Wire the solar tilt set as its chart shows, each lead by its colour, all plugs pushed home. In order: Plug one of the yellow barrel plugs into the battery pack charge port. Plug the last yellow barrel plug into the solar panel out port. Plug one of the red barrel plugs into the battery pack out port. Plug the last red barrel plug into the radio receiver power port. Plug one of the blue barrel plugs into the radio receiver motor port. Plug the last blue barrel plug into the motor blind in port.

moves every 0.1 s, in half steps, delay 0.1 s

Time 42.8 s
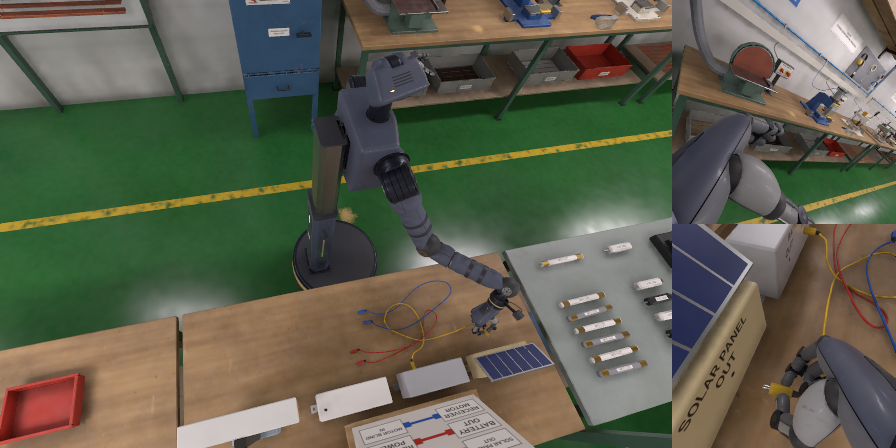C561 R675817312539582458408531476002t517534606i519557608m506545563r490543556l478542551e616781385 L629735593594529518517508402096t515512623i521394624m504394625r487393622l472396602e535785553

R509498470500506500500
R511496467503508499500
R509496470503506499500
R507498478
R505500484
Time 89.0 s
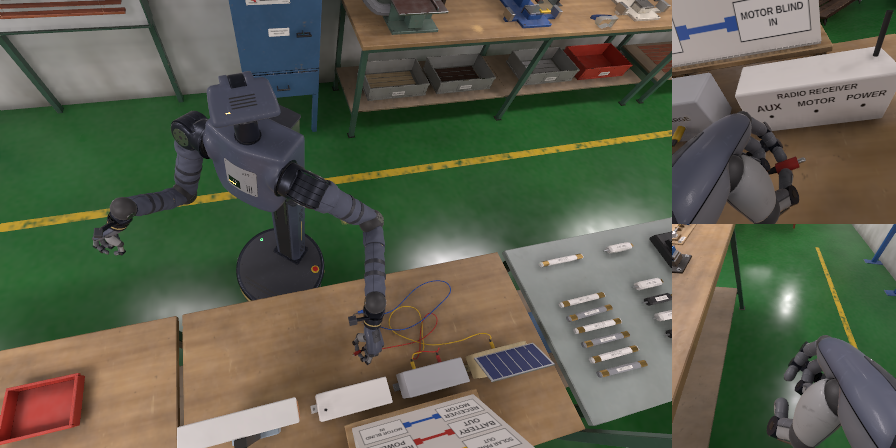C561 R331782363507590456402514514012t517529606i518566608m506544574r490540566l478539560e373790436 L549811290461589479448497586002t518466606i519443608m507455564r490458557l478459552e559770402

L466504493503460510500i501506497m500500499r500499499l500500499
L465504495503462510500i501505498
L465504497503462510500i501505497e442542488
L465502495501462509500t501497499i501504498e439538485
L464504494501462509500e434538481
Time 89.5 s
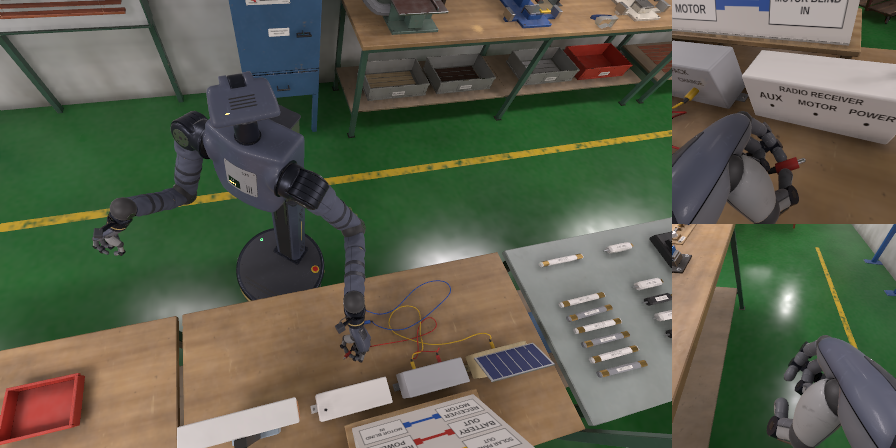C561 R331782363507590456402514514012t517529606i518566608m506544574r490540566l478539560e373790436 L540812289463586466422490562002t518466606i519443608m507455564r490457556l478459551e544782401

L464504494503462510500e433534478
L465504495503462510500t500496498e432530476
L465502495501462509500e433526474
L465506495503462510500t500497499e442520473
L465506495503462510500t501496498e463510473
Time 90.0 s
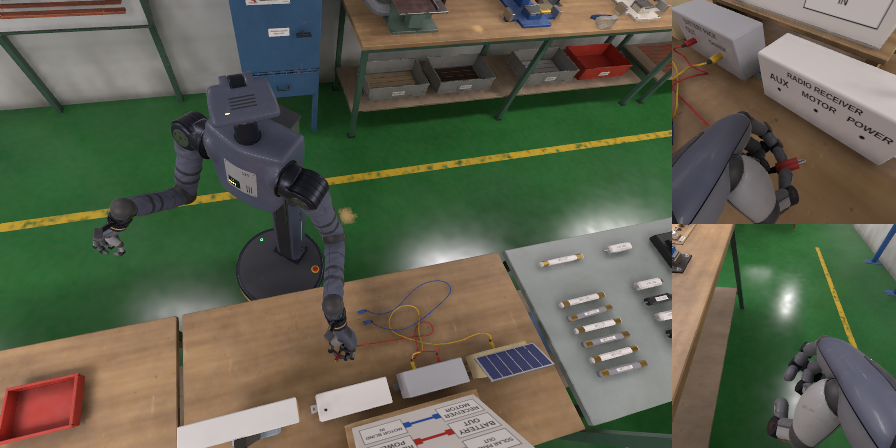C561 R331782363507590456402514514012t517529606i518566608m506544574r490540566l478539560e373790436 L531813287469584454406482530002t518466606i519443608m507455564r490457556l478459551e526791395

L465506495503460510500t501497499e472506472
L465506495503460510500e478504468
L466504493500462511500l501500501e477504465
L468504488501464509500e481500460
L477510470503468508500m500500501r500500501e476498446
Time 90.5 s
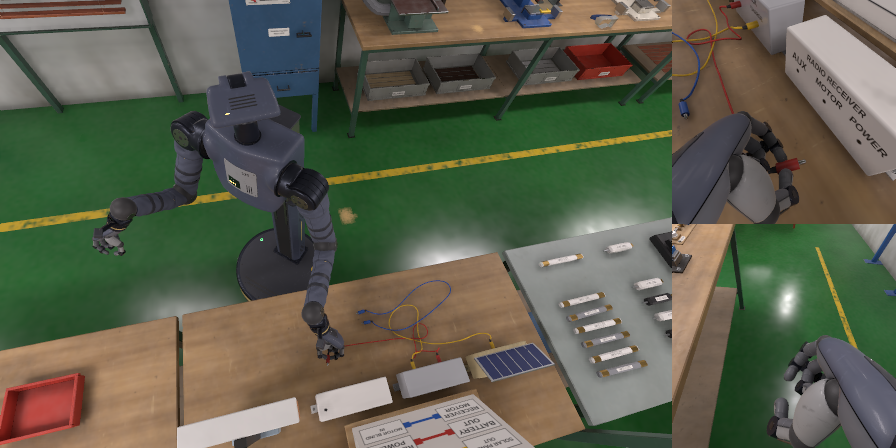C561 R331782363507590456402514514012t517529606i518566608m506544574r490540566l478539560e373790436 L522814285479582446404473495002t518466606i519443608m507455564r490457556l478459552e518793387

L490512449502474507500e472494433
L500514446500484504500e475492443
L504510457i500504498e477492461
L504504478t501496498i500505497m500500499r499500499e485496479
L502500494t501495498l500500499
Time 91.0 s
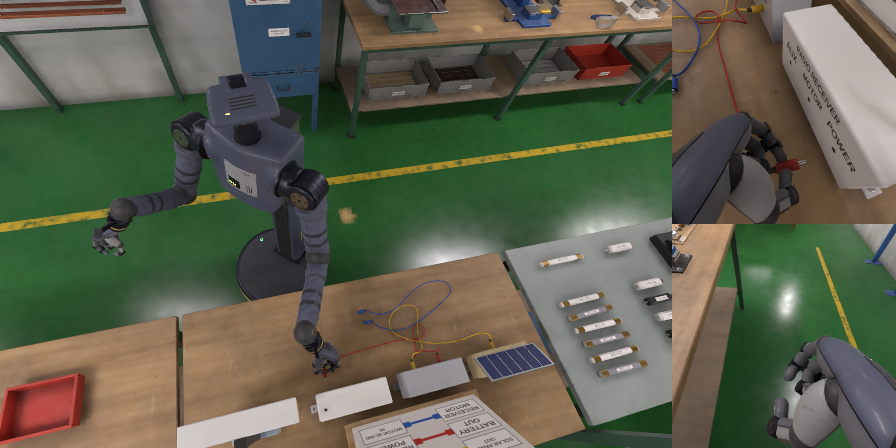C561 R331782362507590456402514514012t517529606i518566608m506544574r490540566l478539560e373790436 L521817273485582444407469479002t518466606i519443608m507455564r490457557l479459552e511792373

Lt501496498
L500500500t501497499i501503499
hold
Li501503498l500500501
Lm500500501
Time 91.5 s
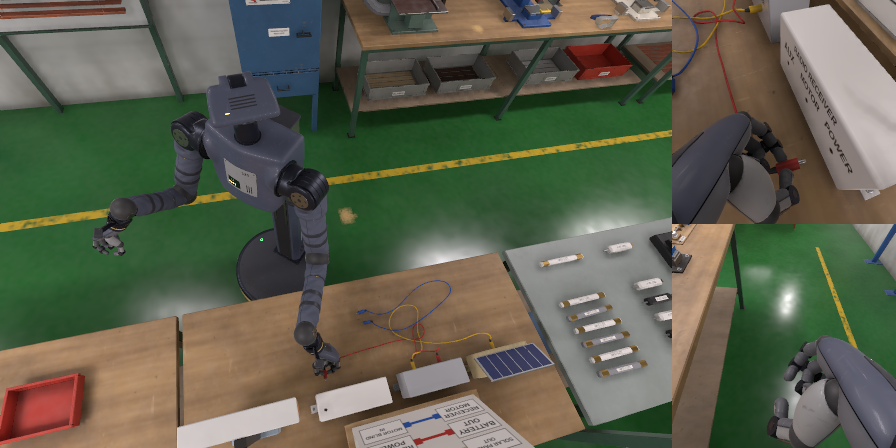C561 R331782362507590456402514514012t517529606i518566608m506544574r490540566l478539560e373790436 L521817273485582444407469480002t519466606i519443608m507455563r490457556l478459551e510792373

L501500498
L502498484502496501500
L506498468502492501500
L507498466502492501500
L506500472502494501500
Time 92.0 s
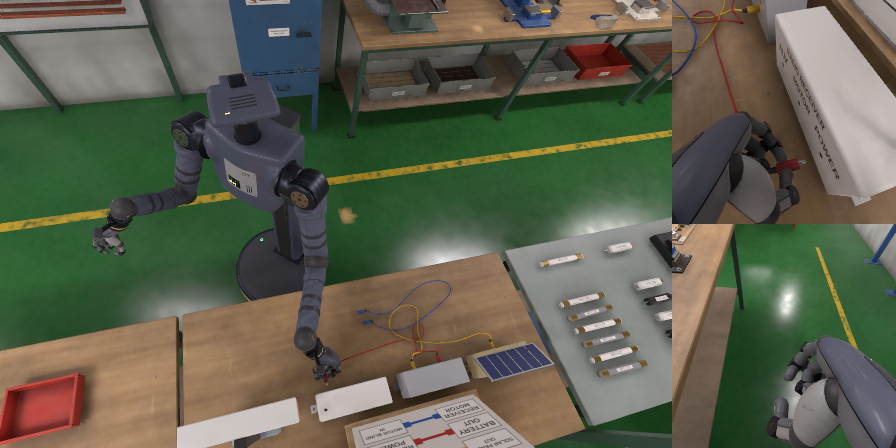C561 R331782363507590456402514514012t517529606i518566608m506544574r490540566l478539560e373790436 L522817269487582444408469476002t519466606i519443607m507455564r489457557l478459552e509791369

L505500481502496501500
L503498486
L503500488
L502500490
L501500492l501500500
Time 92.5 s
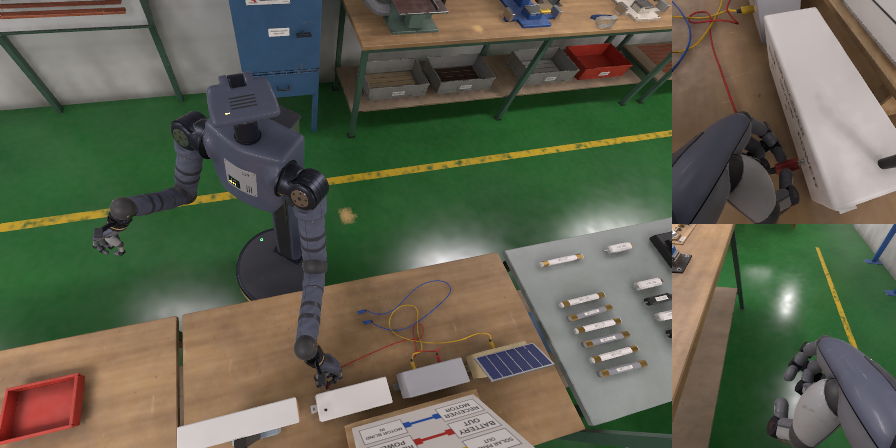C561 R331782363507590456402514514012t517529606i518566608m506544574r490540566l478539560e373790436 L523817264488583445409469474002t518466606i519443607m507455564r489457557l478459552e508788363

Lt501496498i500505498m500500499
Lt501495498l501500499
Lt501494497i501506497
L501498498t502491496i502509496
L501496498t503485492i503514491
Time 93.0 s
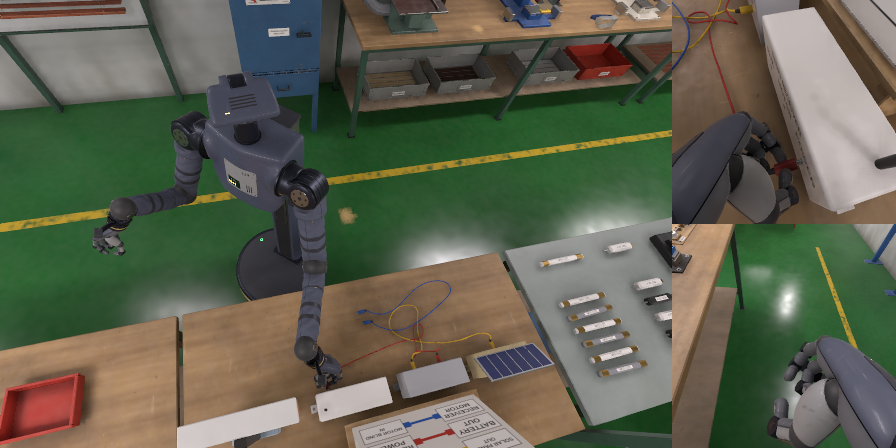C561 R331782363507590456402514514012t517529606i518566608m506544574r490540566l478539560e373790436 L523817264488583445409469474002t518466606i519443608m507455564r489457557l478459551e508788362

L501496498t503481489i504517488
L501494496
L500494494t503480488i504518487
L503494488r500499499
L503494482m500499499
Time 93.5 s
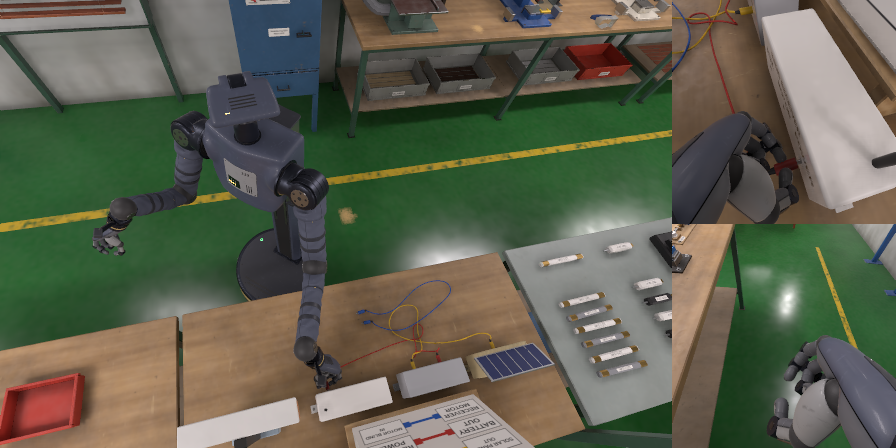C561 R331782363507590456402514514012t517529606i518566608m506544574r490540566l478539560e373790436 L523817264488583445409469474001t518465606i518443608m507455563r489457556l478459551e508788362

L504494478
L505494476
L504494480
hold
L502494490
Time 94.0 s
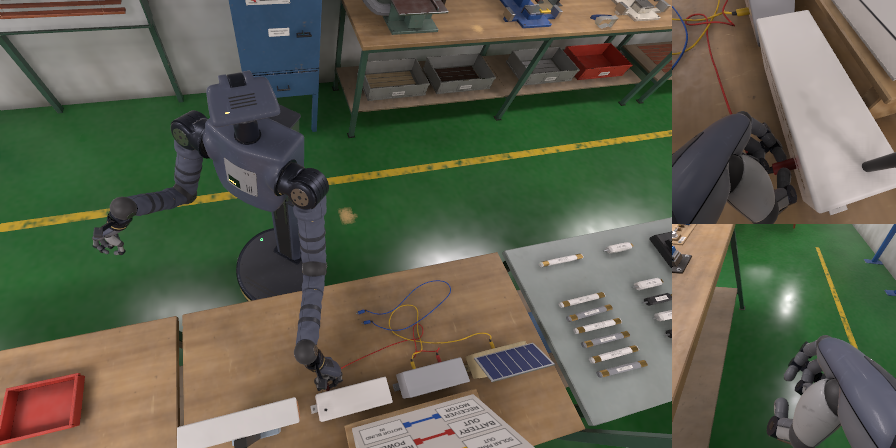C561 R331782363507590456402514514012t517529606i518566608m506544574r490540566l478539560e373790436 L523816262488583446409469473001t517464606i518443608m507454563r490457556l478459551e508787359

L501496496
L502498501
L501498503
hold
L499498502
hold
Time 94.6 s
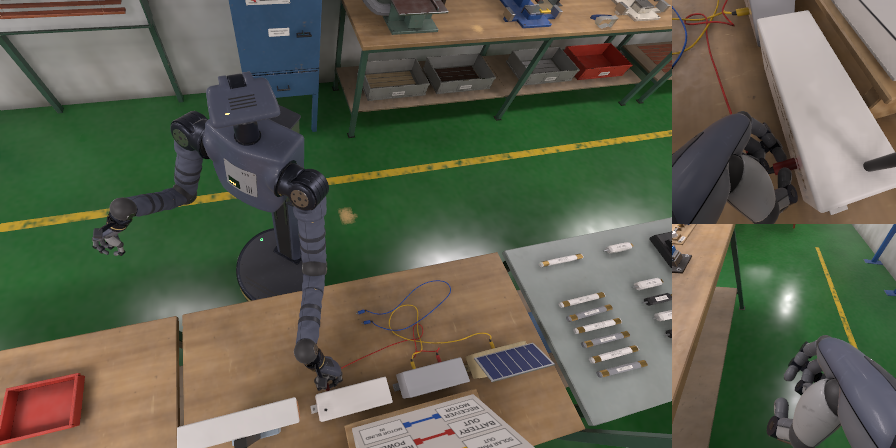C561 R331782362507590456402514514012t517529606i518566608m506544574r490540566l478539560e373790436 L523816262488583445409469474001t517465606i518443608m507454563r490457556l478459551e508787360

hold
Lt502490495i502511494
L500498500t499500500i500501500
L500496500t500502500i500499500
L501494503t500503500i500497500
L502488507t500504500i499496500
L502484511t500506500i499492499m500501503r500501502l500501502
L501486509t500504500i499494499m500501506r500500504l501503503
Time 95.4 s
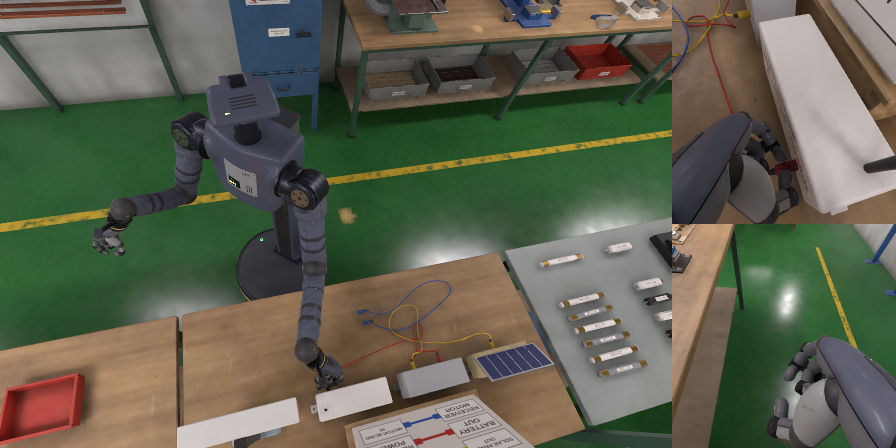C561 R331782362507590456402514514012t517529606i518566608m506544574r490540566l478539560e373790436 L523815263488583445409469474005t517468606i518440608m507454563r490457556l478459551e508788361

L500494504r500501504l500502505
Lm500500506r500503504l500501503
Lm500500505r500503504l500500502
L499498502m500501505r500501504l501500502
L496486516r500500504
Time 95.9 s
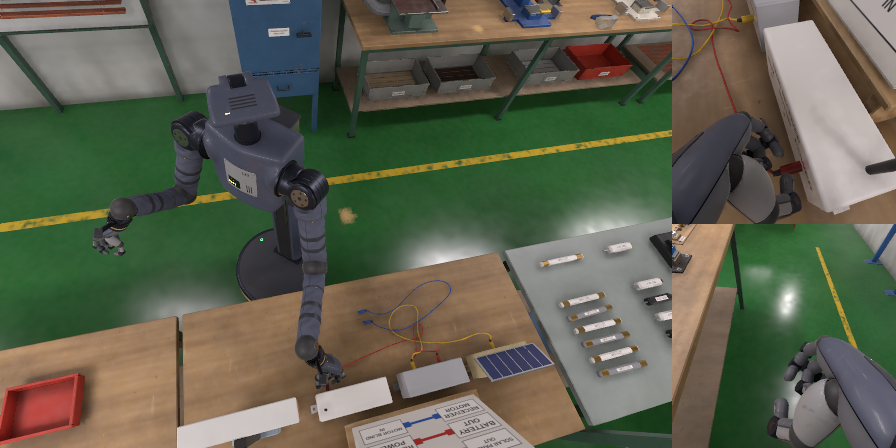C561 R331782362507590456402514514012t517529606i518566608m506544574r490540566l478539560e373790436 L524813264488583445409469474012t517471606i517434608m507456571r490460562l478461556e508788361

L496470533r500500502l501500502e508508518
L494454554500502500500r500500502l500500502e513512533
L496448569501508498500e519514546
L512464573500520496500e535514563
L530486567497532490500e553512579
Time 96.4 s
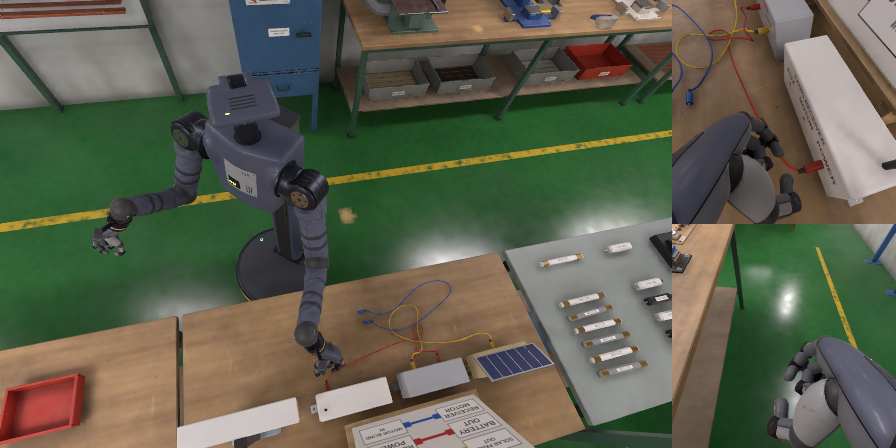C561 R331782362507590456402514514012t517529606i518566608m506544574r490540566l478539560e373790436 L522804274487583445408469476011t517471606i517434608m507457574r490460566l478461559e511790368

L541500559498538489500l501500501e565506588
L545506556498538489500e566498590
L544508554496538488500e565488592
L542508553496538488500
L544506552497538490500
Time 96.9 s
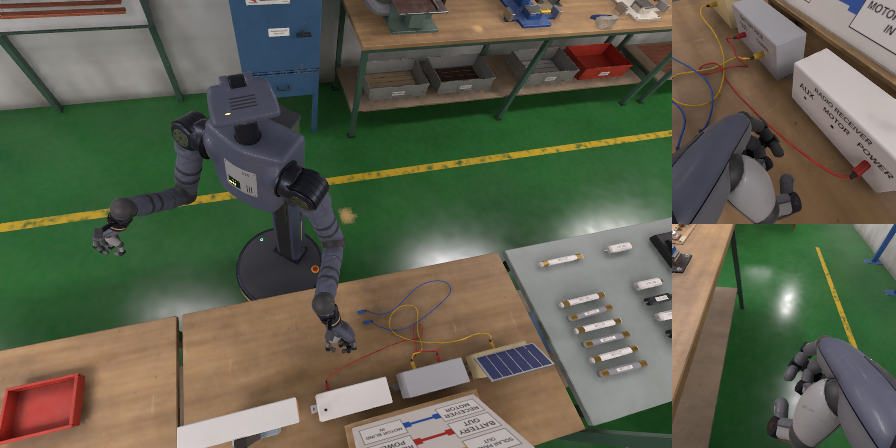C561 R331782362507590456402514514012t517529606i518566608m506544574r490540566l478539560e373790436 L532804291478583449403479508011t517471606i517434608m507457574r490460566l479461560e527791391

L547506551497538490500
L545506550496538488500
L544506552496538488500e558444589
L544508552496538488500e559436585
L542506551496538488500
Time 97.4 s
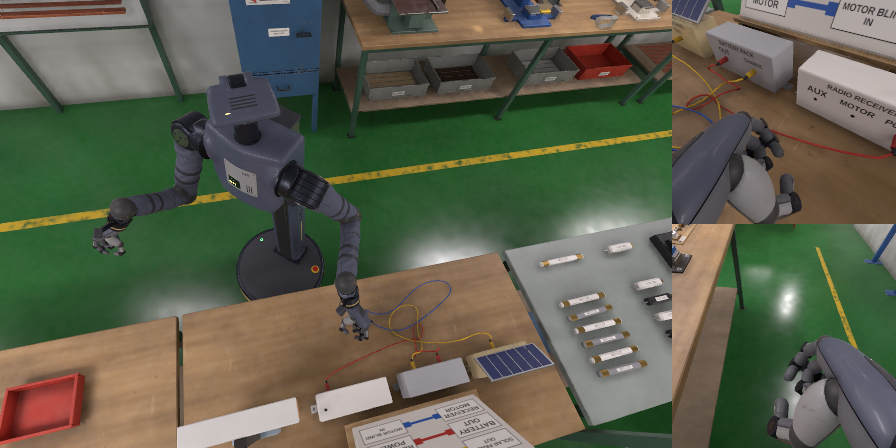C561 R331782362507590456402514514012t517529606i518566608m506544574r490540566l478539560e373790436 L544806305470585456410490542011t517471606i517434608m507457574r490460566l479461560e542781415

L542506553497538490500
L542506553497538490500
L544508554496538488500e536420557
L544506554496538488500e526426549
L541506555497538490500e525426540
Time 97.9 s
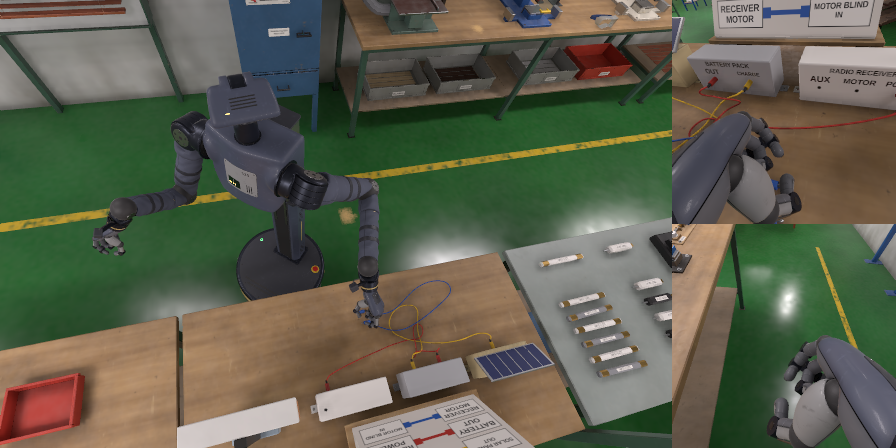C561 R331782362507590456402514514012t517529606i518566608m506544574r490540566l478539560e373790436 L555808319465587466430500572011t517471606i517434608m507457574r490460566l479461560e555760434

L540506552497538490500e525428529
L538514547496536488500e511456521
L530524540497532490500e496488516
L509532521498520495500e481524505
L492534503499510497500e475542499
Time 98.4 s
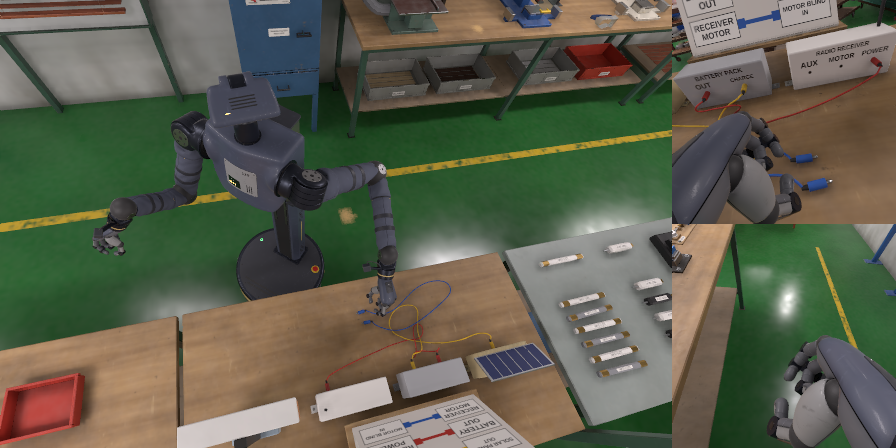C561 R331782363507590456402514514012t517529606i518566608m506544574r490540566l478539560e373790436 L565811332464590476457508590011t517471606i517434608m507457574r490460566l479461560e559747441

L490524498e480534496
Le492514499
hold
hold
L487508495500502500500e488520497
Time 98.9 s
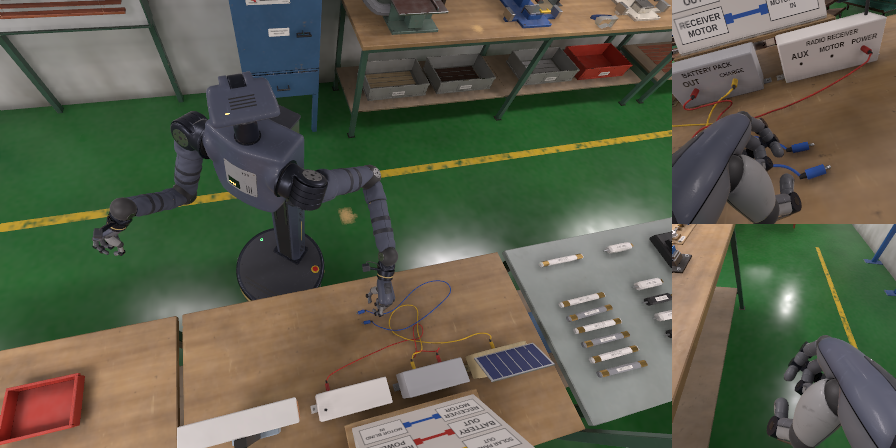C561 R331782362507590456402514514012t517529606i518566608m506544574r490540566l478539560e373790436 L564816333464590477462508592011t517471606i517434608m507457574r490460566l479461560e555753441

L471518491500506500500e472540495
L465524491500508500500e464550492
L467528491500506500500e464546492
L477528493500504500500e475534492
L489526496
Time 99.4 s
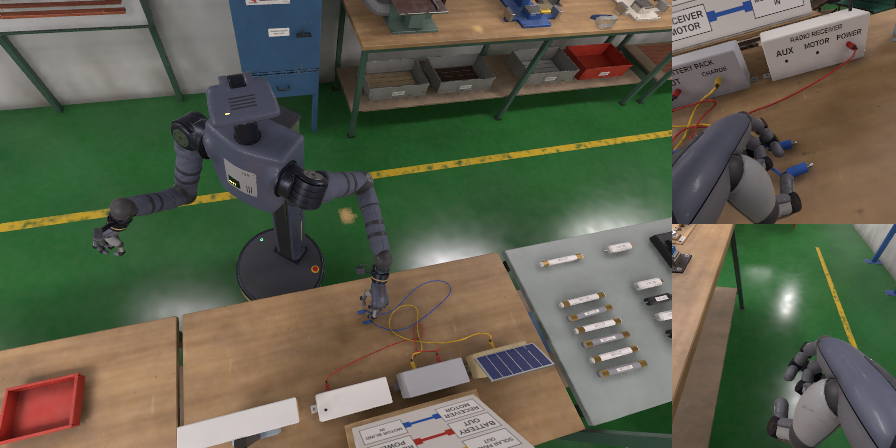C561 R331782362507590456402514514012t517529606i518566608m506544574r490540566l478539560e373790436 L558821331463590478466509593011t517471606i517434608m507457574r490460566l479461560e549762440

L496526499
L500524500
L500514500
hold
hold
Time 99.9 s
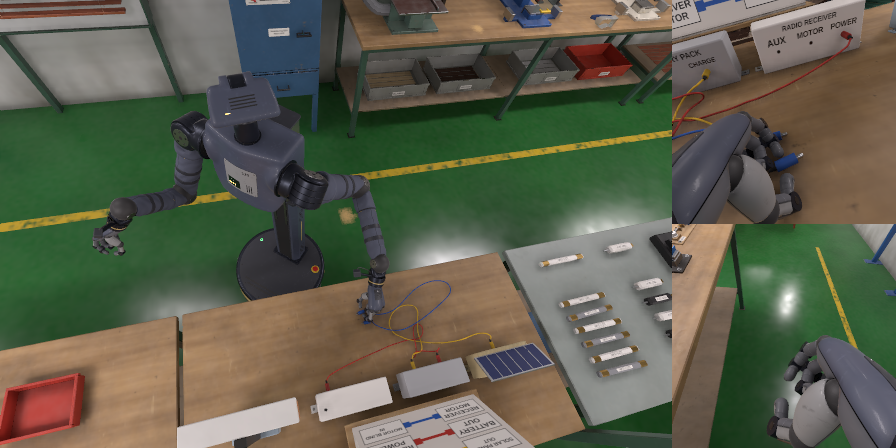C561 R331782363507590456402514514012t517529606i518566608m506544574r490540566l478539560e373790436 L556826331463590478466509594011t518471606i517434608m507457574r490460566l479461560e547765438

Lt499501501
hold
Lt499501502
Lt499497501i500504500
Lt500496501i501505500
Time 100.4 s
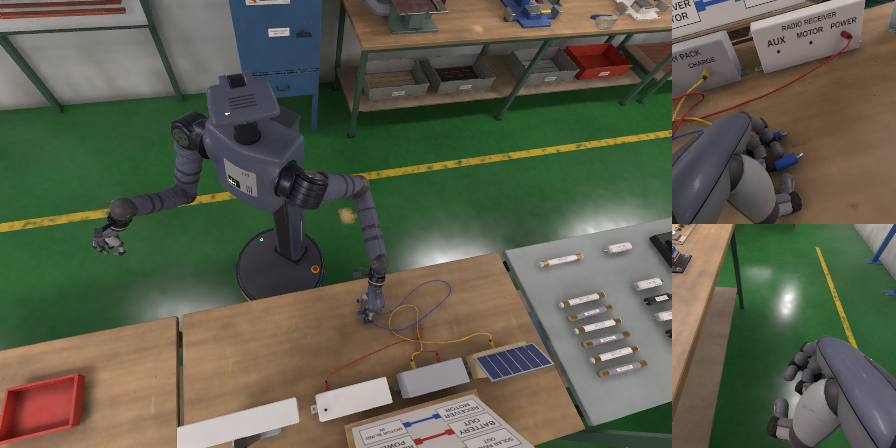C561 R331782363507590456402514514012t517529606i518566608m506544574r490540566l478539560e373790436 L556826331463590478467509594011t518471606i517434608m507457574r490460566l479461560e547765438

hold
Lt500497500i501505500
Li500505500
Lt499498500i500505500
Lt499498501i499500500
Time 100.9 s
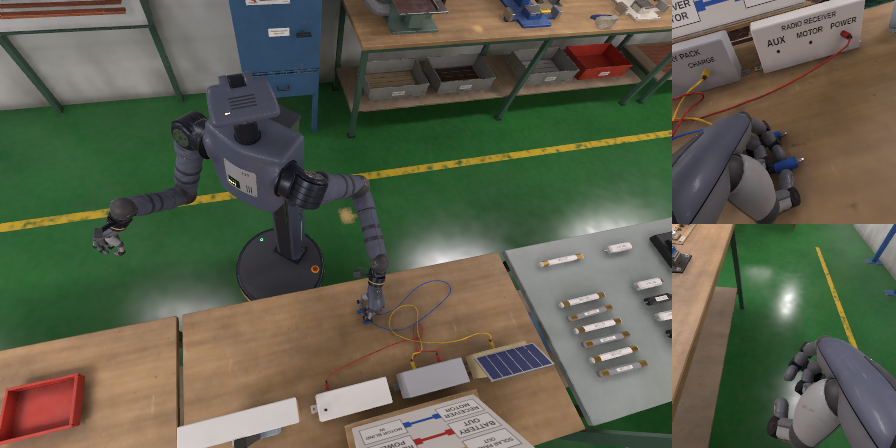C561 R331782363507590456402514514012t517529606i518566608m506544574r490540566l478539560e373790436 L556826331463590479467509594003t518467606i518441608m507457574r490460566l479461560e547765438

Lt499499500i500502499
Lt500496498i501506497m500500498r500500498l500500498
Lt500493496i502509495m500500497r500500497
Li502509495m500500497l501500497
Lt500492497m500500497r500500497l501499497
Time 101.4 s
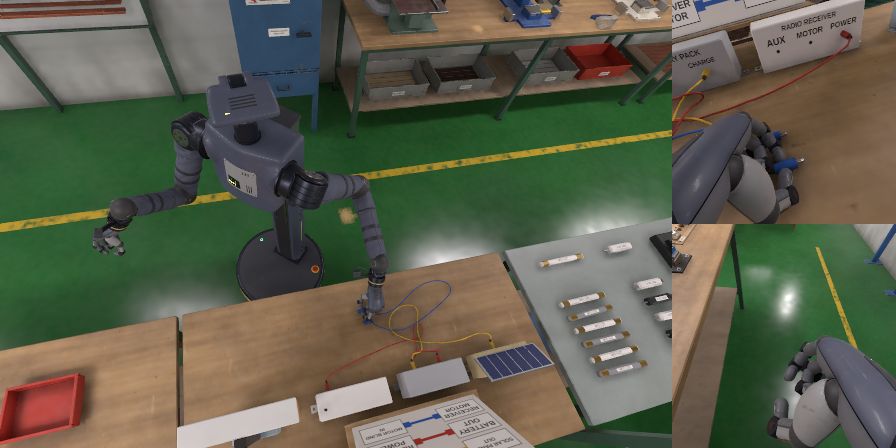C561 R331782363507590456402514514012t517529606i518566608m506544574r490540566l478539560e373790436 L556826330463590478467509594001t518466605i519443607m507457572r490460565l479461558e547765438

Li501508496m500500497r500500497
Lm500500497l501500498
Li501509496m500500497r500500497l500500498
L500500500
L502494501m500500497r500499497l500500498
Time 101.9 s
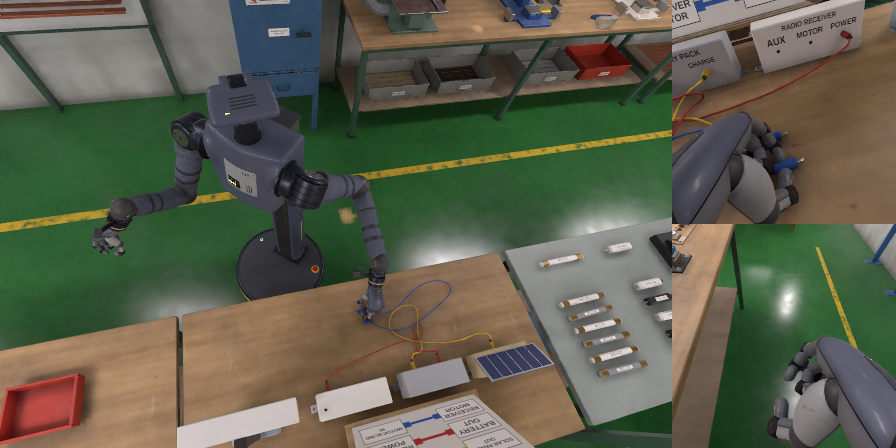C561 R331782363507590456402514514012t517529606i518566608m506544574r490540566l478539560e373790436 L556826330463590478467509594001t518465606i519443607m507457567r490460561l479461555e547765438

L501482503
L499464502t500494497i501507497m500500497r500499497l500499498
L497452501t500496498i501505498m500499498
L497452501r500499499
L500462500m500499500r500498500l500499500
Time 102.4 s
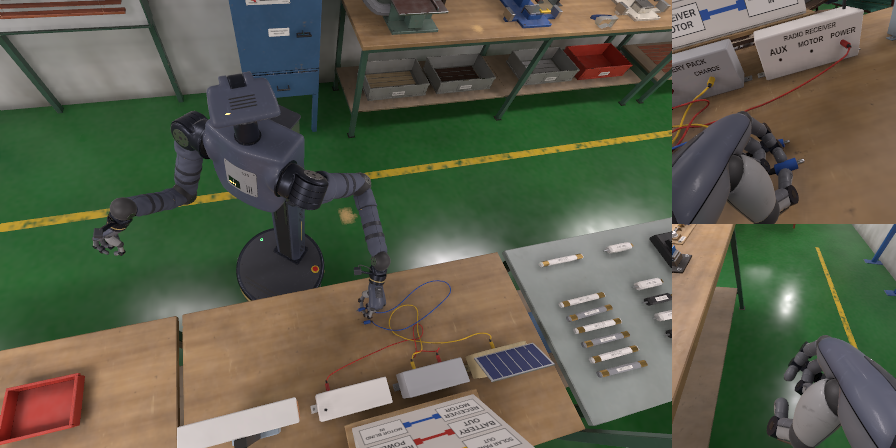C561 R331782363507590456402514514012t517529606i518566608m506544574r490540566l478539560e373790436 L556820331463590478466509594001t518466606i518444608m507456564r490459557l478460552e548763440

L500478500
hold
hold
hold
L497500492499494502500
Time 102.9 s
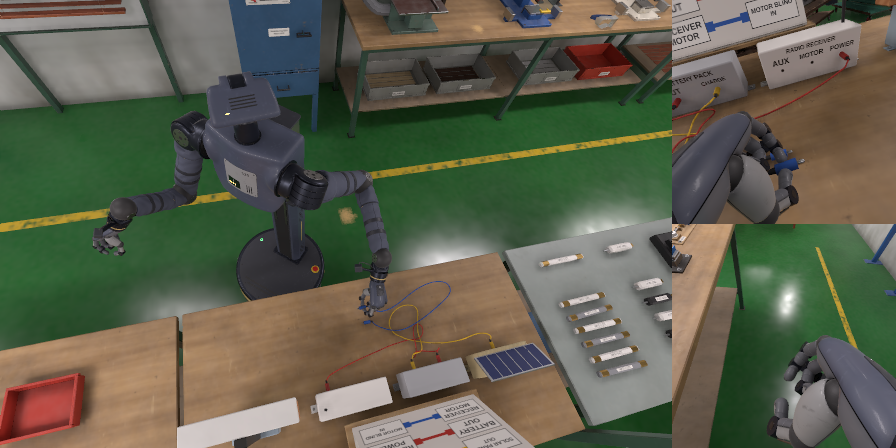C561 R331782362507590456402514514012t517529606i518566608m506544574r490540566l478539560e373790436 L556814331463590478466509594002t518466606i519444608m507455563r490457557l478459552e549761441

L493500484500484504500
L488500476501474509500
L484500470503468510500
L483500467505464510500
L482498465504462512500
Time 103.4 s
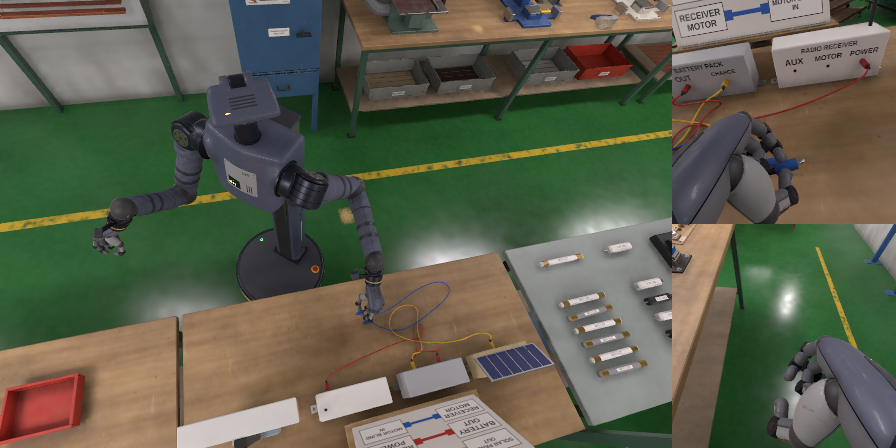C561 R331782363507590456402514514012t517529606i518566608m506544574r490540566l478539560e373790436 L553815325462588472448505585002t518466606i519444608m507455563r490457557l478459552e543768438

L482500463502460511500m500500501
L483502461503460510500e445554455
L481500460505462510500e468538455
L481498460504462512500e483526457
L483500461504460512500t500495498i501506497e487522456
